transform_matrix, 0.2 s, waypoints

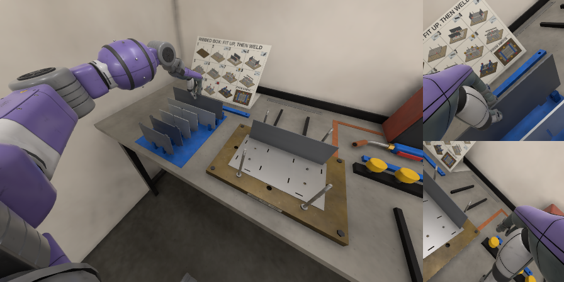R 490 -251 251, 0 0 -100, 96 30 0, 72, tips 15 -12 123, 16 105 124, 6 44 74, -10 40 66. L 644 409 112, 6 -1 -100, -98 20 -6, 0, tips 17 -41 123, 21 -53 125, 7 -51 125, -12 -48 121. Base. Camera 173 42 431, 60 36 -71, 52 -85 0
right matrix: -0.296 0.955 0.000 0.490 0.955 0.296 -0.001 -0.251 -0.001 0.000 -1.000 0.251; gripper: 0.072; thumb: 0.015 -0.012 0.123; index: 0.016 0.105 0.124; middle: 0.006 0.044 0.074; ring: -0.010 0.040 0.066
left matrix: -0.198 -0.978 0.062 0.644 -0.980 0.197 -0.012 0.409 -0.001 -0.063 -0.998 0.112; gripper: 0.000; thumb: 0.017 -0.041 0.123; index: 0.021 -0.053 0.125; middle: 0.007 -0.051 0.125; ring: -0.012 -0.048 0.121
base: 0.000 0.000 0.000

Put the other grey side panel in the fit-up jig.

right matrix: -0.296 0.955 0.001 0.489 0.955 0.296 0.000 -0.251 -0.001 0.001 -1.000 0.251; gripper: 0.071; thumb: 0.016 -0.011 0.123
left matrix: -0.196 -0.979 0.062 0.645 -0.981 0.195 -0.012 0.408 -0.001 -0.063 -0.998 0.157; thumb: 0.019 -0.074 0.105; index: 0.019 -0.034 0.115; middle: 0.005 -0.041 0.119; ring: -0.011 -0.043 0.119
